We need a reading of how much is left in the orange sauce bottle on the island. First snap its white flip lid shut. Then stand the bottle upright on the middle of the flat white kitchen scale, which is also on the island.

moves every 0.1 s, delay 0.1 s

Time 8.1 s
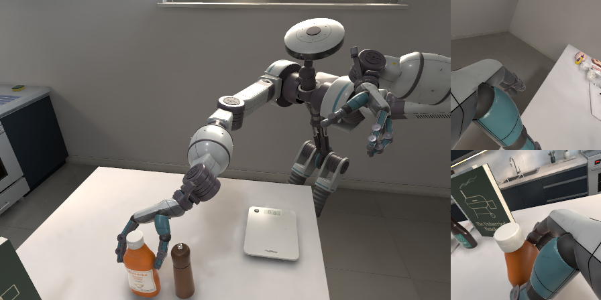C531 R443654372483564425402500521074t522511653i530605655m506605654e504615518 L580587414430559459445492583119t521513652i530370654m506370654e713577449

R500486500t501525498i500483499m500490499
R500476502500500500500
R501471505t504525498
R502473508
R502481509
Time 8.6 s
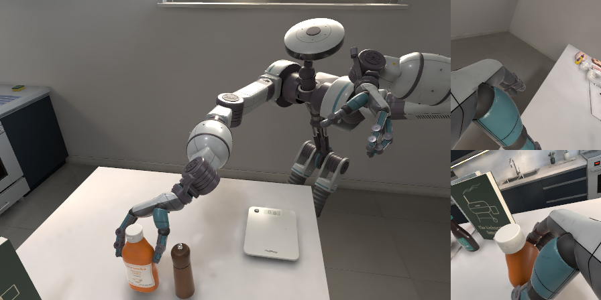C531 R443647372483564425402500522073t520511653i530604655m505604655e503611519 L580587414430559460445492583119t521513652i530370654m506370654e713577449

R502491506
hold
hold
R501498500
hold
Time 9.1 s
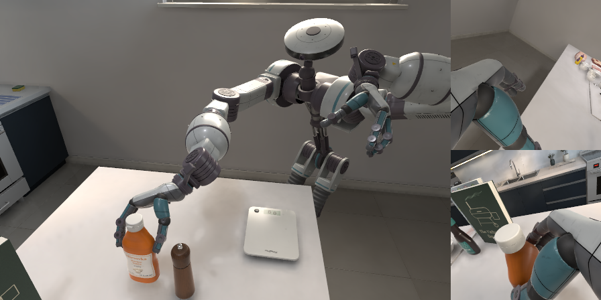C531 R444643374484564425402500522073t520511653i530604655m505604655e499608522 L580587414430559460445492583119t521513652i530370654m506370654e713577449

hold
hold
R501497501
Rt505526498i499484499
hold
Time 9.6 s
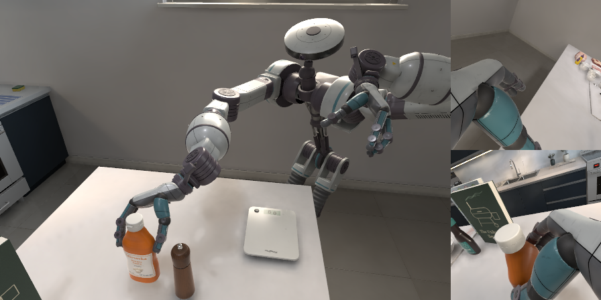C531 R444642374484564425402500521073t520511653i530604655m505604655e499608522 L580587414430559460445492583119t521513652i530370654m506370654e713577449

hold
R503497510
R506494520
R513491533
R522490541
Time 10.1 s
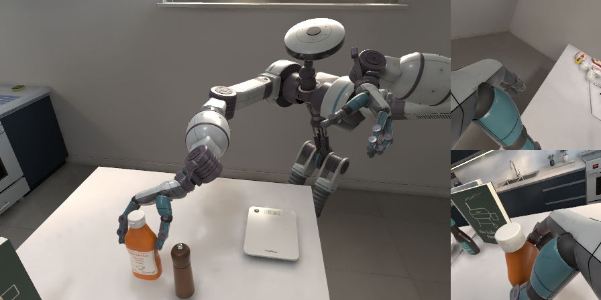C531 R445641377483564425402500522073t522511654i529605655m505604655e494606526 L580587414430559460445492583119t521513652i530370654m506370654e713577449

R532491543500498500500
R539492540501496499500t502525497
R544494534501493499500
R546494530501491499500
R548497527501489499500
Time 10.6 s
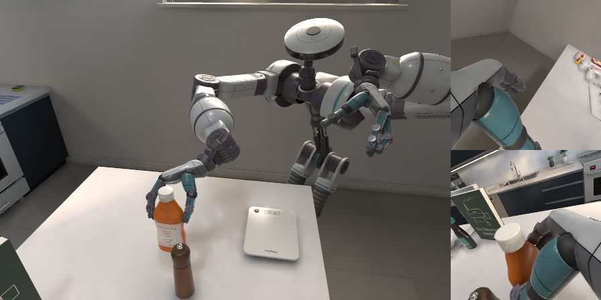C531 R462638396486563424402500517073t521511653i529605655m505604655e477598545 L580587414430559460445492583119t521513652i530370654m506370654e713577449

R549497525501489500500
R550496523501489500500
R552496520501488499500
R553497518500488499500
R553499516500489499500
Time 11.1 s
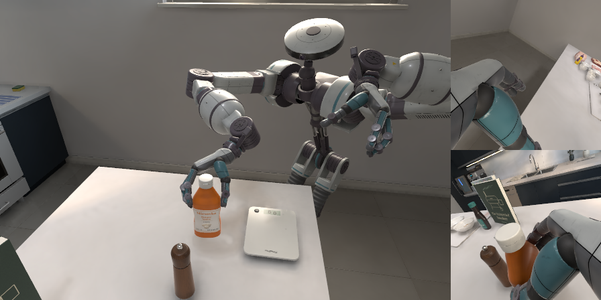C531 R487637408500564423400500499073t521511653i529605655m505604655e471595555 L580587414430559460445492583119t521513652i530370654m506370654e713577449

R553500515500489500500e500495501
R554500514501488500500e501493500
R554501513501488500500e502495498
R554501512500489499500
R551506511500491499500
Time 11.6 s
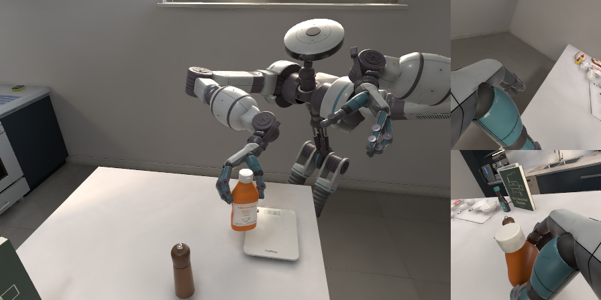C531 R515637415515564425402499480073t521511653i529604655m505604655e471594555 L580587414430559460445492583119t521513652i530370654m506370654e713578449

R546511509500493500500
R534517506500495500500
R521521504
R509519502
R503514501
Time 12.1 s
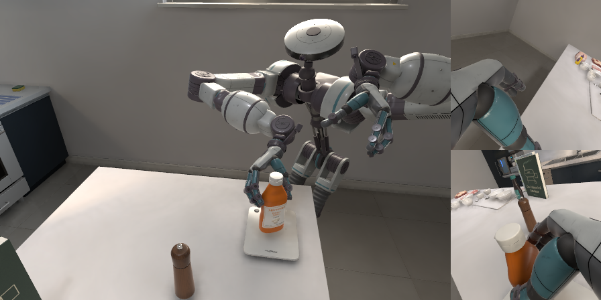C531 R536644418523564427405500470073t521511653i529604655m505604655e474598550 L580587414430559460445492583119t521513652i530370654m506370654e713578449

R500509501
R499507501
R500503501
hold
hold
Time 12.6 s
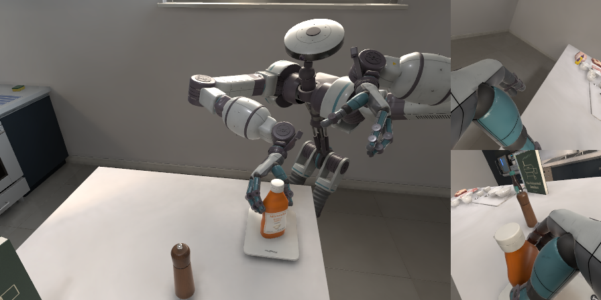C531 R537650418523564427405500469073t522511653i529604655m505604655e474601549 L580587414430559459445492583119t521513652i530370654m506370654e713578449

hold
R500501500t500513500i500492500m501495500
Rt499500500i499500500m499500500
Rt500499500i500501500m500501500
hold
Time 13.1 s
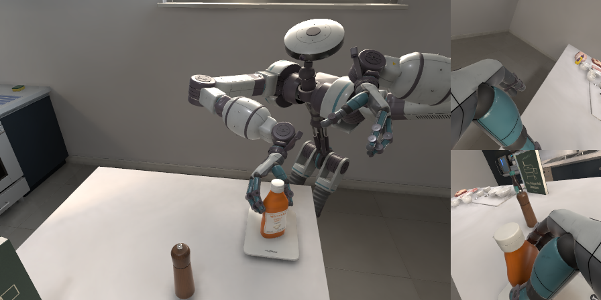C531 R537650418523564427405500470074t522510653i529605655m506605655e474601549 L580587414430559460445492583119t521513652i530370654m506370654e713578449

Rt500499500i500501500m500501500
Rm500501500
Rt499495500i500505500m500505500
R500499500t499492500i500508500m500508500
Rt499491500i500510500m500510500
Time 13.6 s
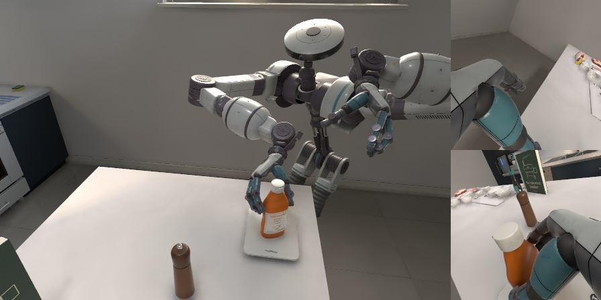C531 R537650418523564427405500470078t522508653i529607655m505607655e474601549 L580587414430559460445492583119t521513652i530370654m506370654e713578449

R499498501i500506500
R498493505
R496486511e495486510
R494476519
R492470526
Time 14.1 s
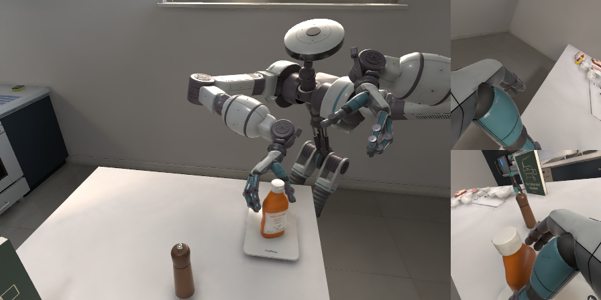C531 R536647420523564427405500470098t521498653i529617655m505617655e473599551 L580587414430559460445492583119t521513652i530370654m506370654e713578449

R490466530
R490465530501500500500
R490466530
R491468528
R492474523
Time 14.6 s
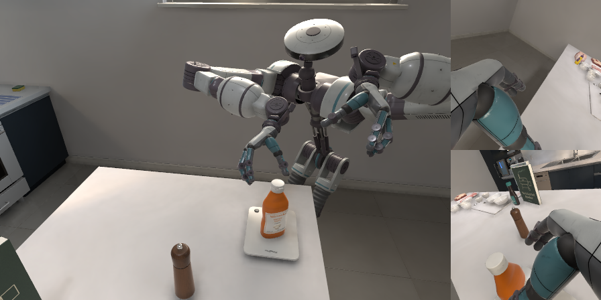C531 R531630435523564427405500470098t521498653i529617655m505617655e467588565 L580587414430559460445492583119t521513652i530370654m506370654e713578449

R494481517
R497490509
hold
hold
hold
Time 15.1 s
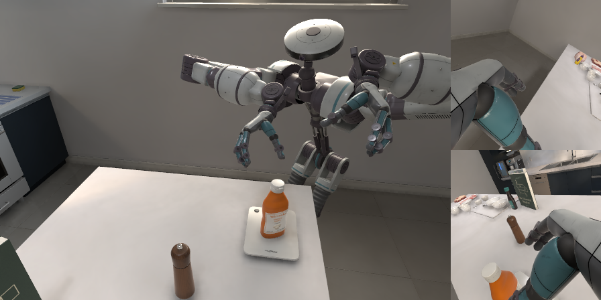C531 R529622443523564427405500470098t521498653i529617655m505617655e465584573 L580587414430559460445492583119t521513652i530370654m506370654e713578449

hold
hold
R500501500
hold
hold
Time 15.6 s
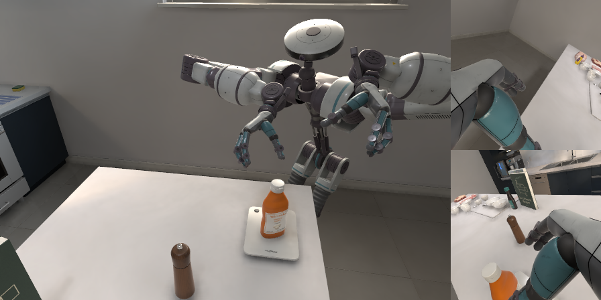C531 R529622442523564427405500470098t521498653i529617655m505617655e465584573 L580587414430559459445492583119t521513652i530370654m506370654e713578449

hold
hold
hold
hold
hold
